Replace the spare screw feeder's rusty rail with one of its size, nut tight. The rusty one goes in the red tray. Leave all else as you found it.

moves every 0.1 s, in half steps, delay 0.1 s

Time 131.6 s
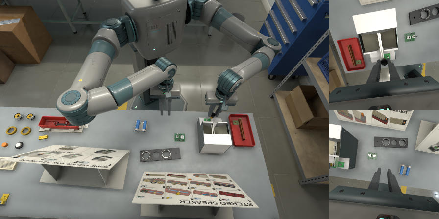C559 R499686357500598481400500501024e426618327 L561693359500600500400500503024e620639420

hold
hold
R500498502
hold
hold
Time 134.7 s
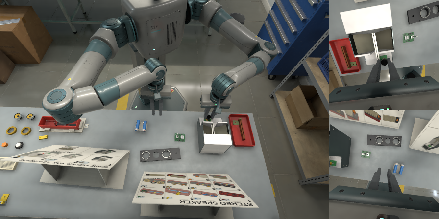C559 R490686357500599483400500502024e416619328 L557699359500600500400500503024e618643419

L500504502
L500504502
L500504502
L500504502
L500504502
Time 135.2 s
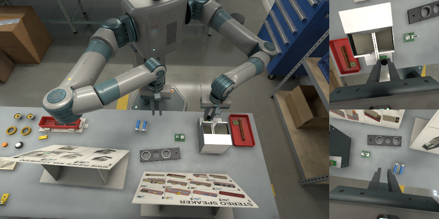C559 R490686357500599483400500502024e416619328 L557700359500600500400500503024e618643419

L500504502
hold
L499502504
L499502504
L499504504
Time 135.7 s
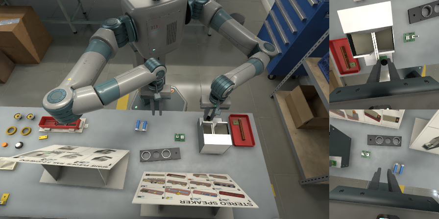C559 R490686357500599483400500502024e416619328 L557701359500600500400500503024e618644419

L499504504
L500498502
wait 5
L500498502500502500500
L498498501500514500500
L498500501500530500500
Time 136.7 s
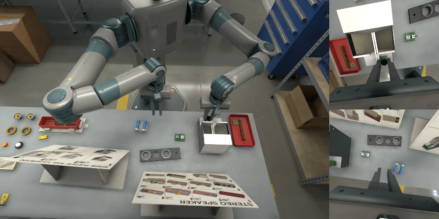C559 R490686357500599483400500502024e416619328 L557701359500600500400500503024e618644419

L498500501500544500500
L498502501500550500500
L500502502500552500500
L500500502500552500500
L500500502500552500500
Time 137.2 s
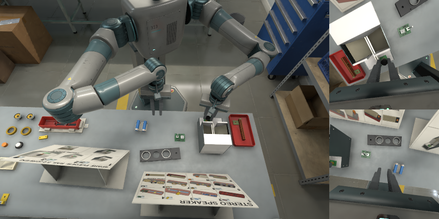C559 R491686357500599483400500502024e416619328 L557701359500600500405500533024e618644419

L500502502500552500500
L500500502500552500500
L500500502500552500500
L500500502500552500500
L500502502500552500500
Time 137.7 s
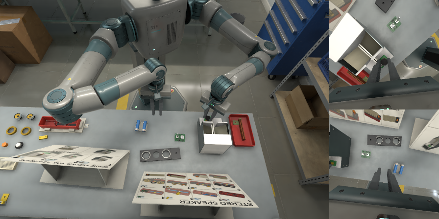C559 R490686357500599483400500502024e416619328 L557701359500600500423500564024e618643419

L500500502500552500500
L500500502500552500500
L500500502500552500500
L500500502500550500500
L500500502500550500500
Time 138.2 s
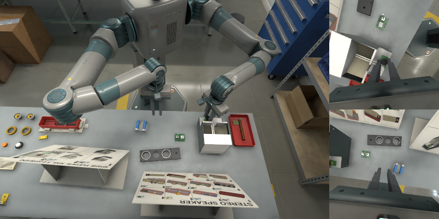C559 R490686357500599483400500502024e416619328 L557701360500600500451500587024e618642419

L500500502500552500500
L500500502500552500500
L500500502500552500500
L500500502500550500500
L500500502500550500500
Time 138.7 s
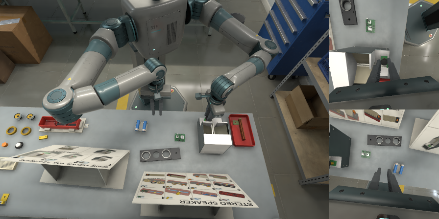C559 R490686357500599483400500502024e416619328 L557701360500600500486500599024e618641419

L500500502500552500500
L500500502500550500500
L500500502500538500500
hold
hold
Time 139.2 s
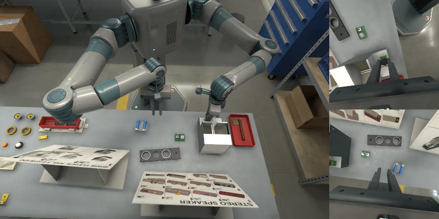C559 R490686357500599483400500502024e416619328 L557702360500600500518500598024e618640418

hold
hold
L500500500500498500506
hold
hold
L500500500500500502506
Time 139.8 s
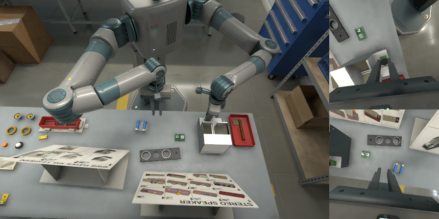C559 R490686357500599483400500502024e416619328 L557702360500600500520500598025e618640418

hold
hold
hold
hold
L500500502500510500500
L500500502500522500500
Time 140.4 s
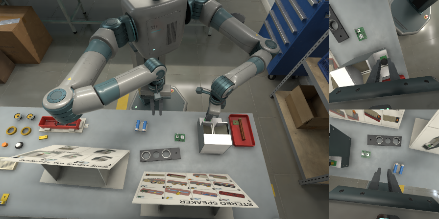C559 R490686357500599483400500502024e416619328 L557702360499600500521500598025e618640419

L500500502498534500500
L500500500500538500500
L500500500500540500500
L500500500500540500500
L500500500498542500500
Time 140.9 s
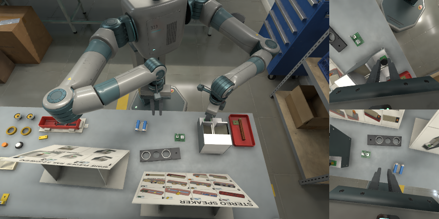C559 R490686357500599483400500502024e416619328 L557702360500600501543500590025e618640418

L500500500498542500500
L500500500498540500500
L500500500498540500500
L500500500498540501500
L500500500500540502500
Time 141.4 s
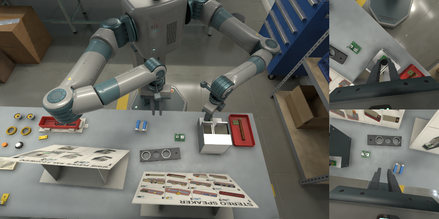C559 R490686357500599483400500502024e416619328 L557702360500600500567500574025e618639418

L500500500500540502500
L500500500498540500500
L500500500498542500500
L500500500498542500500
L500500500498542501500
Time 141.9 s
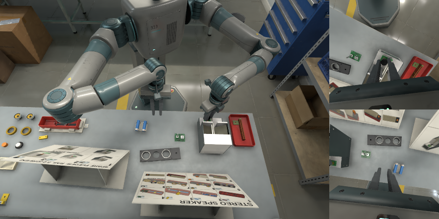C559 R490686357500599483400500502024e416619328 L557702360500600501586500551025e618639418

L500500500498540501500
L500500500500528502500
L500500500500516500500
hold
hold
